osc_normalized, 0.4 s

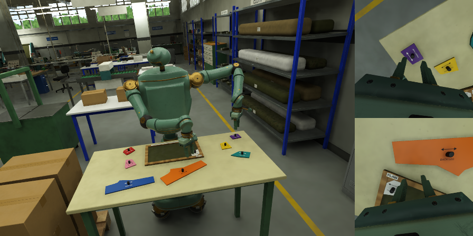R 482 85 59, 5 4 -100, 59 -81 0, 37. L 276 473 89, 0 0 -100, 76 -65 0, 37. Base. Camera 1559 -68 768, -92 9 -39, 13 99 -9

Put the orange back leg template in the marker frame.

[0.371, -0.246, 0.000, 0.041, -0.079, -0.185, 0.33, 0.000, 0.000, 0.000, 0.000, 0.000, 0.000, 0.33, 0.000, 0.000, 0.000]
